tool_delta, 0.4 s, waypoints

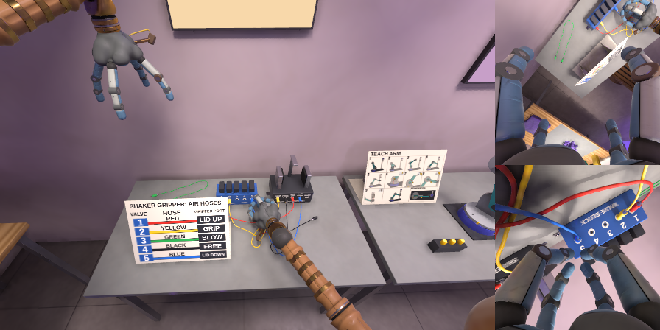R 54 871 627, -29 38 88, -33 -90 29, 24, tips 0 -22 179, 22 0 179, 0 22 179, -22 0 179. L -361 305 632, 0 100 0, 100 0 4, 195, tips 0 110 179, 110 0 179, 0 -110 179, -110 0 179. Base. Camera 962, 0 70 72, 100 0 0

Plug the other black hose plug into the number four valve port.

R498502491500500500501t500500500i500500499m500500500r500500500 L500500500500500500500 B500500500
